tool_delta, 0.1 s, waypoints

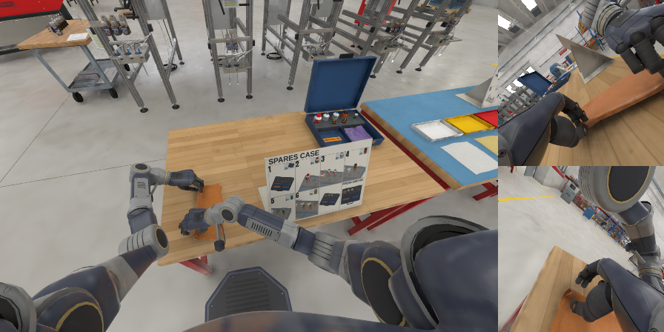R -213 666 197, -25 97 0, -97 -25 -3, 30, tips 15 24 124, 23 69 125, 6 70 125, -10 40 64, -21 39 59. L -229 664 381, 40 91 6, -90 40 -15, 0, tips 16 -43 122, 23 -56 125, 5 -54 124, -10 -43 56, -22 -42 51. Base. Head -8 52. Camera 689, 0 79 61, 100 0 0

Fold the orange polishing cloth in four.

R500508500501500500499t500500500i500501500m500501500r500500501l500500500 L500500500499500500501t500491497i499506497m500505497r500500500l500500500 B500501500 E499500
